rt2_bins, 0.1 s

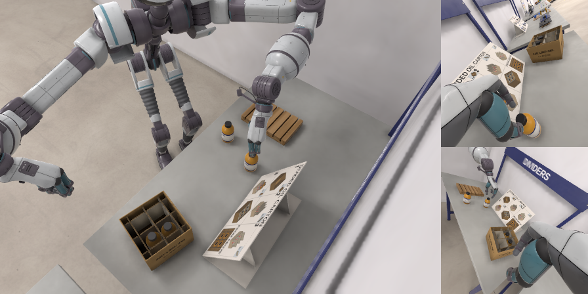R 710 -551 355, -1 0 -100, 56 83 -1, 18, tips 22 31 153, 23 85 155, 9 54 92. L 725 131 155, 0 0 -100, -83 56 0, 24, tips 21 -27 153, 22 -89 155, 9 -54 93. Base. Camera 1318 -330 1213, -51 27 -82, 46 89 1

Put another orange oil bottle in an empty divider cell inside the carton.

0 128 128 128 128 128 128 218 128 128 128 128 128 128 128 128 128 128 128 125 128 128 128 202 128 128 128 128 128 128 128 128 128 128 128 128
